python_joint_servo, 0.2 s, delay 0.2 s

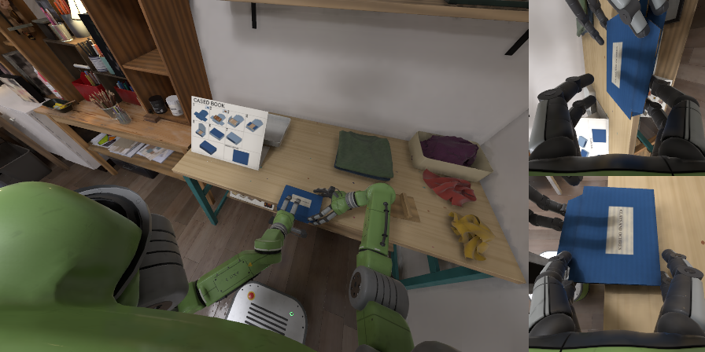R joints 4 -5 58 41 83 -119 39, 523 -61 39, -2 68 -73, 100 2 0, 126, tips 19 -72 147, 18 72 146, -18 71 147, -18 -70 147. L joints -40 -45 39 102 -27 -53 66, 460 35 72, 88 -12 -46, -47 -1 -88, 72, tips 18 47 147, 18 -40 147, -18 -41 147, -18 43 147. Torso joints 717. Base. Camera 102 26 736, 57 21 -79, 34 -94 0
right.servo_j([0.075, -0.089, 1.007, 0.714, 1.448, -2.071, 0.676])
right.gripper.move(0.126)
right.move_thumb(0.019, -0.072, 0.147)
right.move_index(0.018, 0.072, 0.146)
right.move_middle(-0.018, 0.071, 0.147)
right.move_ring(-0.018, -0.070, 0.147)
left.servo_j([-0.695, -0.785, 0.680, 1.781, -0.471, -0.932, 1.147])
left.gripper.move(0.072)
left.move_thumb(0.018, 0.047, 0.147)
left.move_index(0.018, -0.040, 0.147)
left.move_middle(-0.018, -0.041, 0.147)
left.move_ring(-0.018, 0.043, 0.147)
torso.move(0.717)
base.move(0.000, 0.000, 0.000)

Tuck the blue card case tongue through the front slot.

right.servo_j([0.070, -0.093, 1.005, 0.720, 1.435, -2.066, 0.672])
right.gripper.move(0.113)
right.move_thumb(0.015, -0.067, 0.148)
right.move_middle(-0.018, 0.050, 0.152)
right.move_ring(-0.018, -0.058, 0.150)
left.servo_j([-0.836, -0.775, 0.687, 1.777, -0.530, -1.164, 1.355])
left.gripper.move(0.079)
left.move_thumb(0.018, 0.048, 0.147)
left.move_index(0.018, -0.048, 0.147)
left.move_middle(-0.018, -0.048, 0.147)
left.move_ring(-0.018, 0.048, 0.146)
